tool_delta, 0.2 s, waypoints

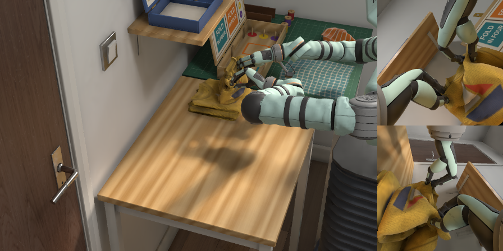R 170 1128 1799, -77 57 29, -61 -53 -58, 2, tips 18 33 104, 17 49 106, 4 46 105. L 140 1132 1705, -78 56 28, 48 82 -32, 0, tips 11 -29 104, 17 -39 105, 2 -38 105. Base. Camera 1268, -1 61 79, 100 1 0

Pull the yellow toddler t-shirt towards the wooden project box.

R514488494504504500498t498522490i500485494m500494497 L503518494495501499500t504477490i498515492m502506496 B500500500
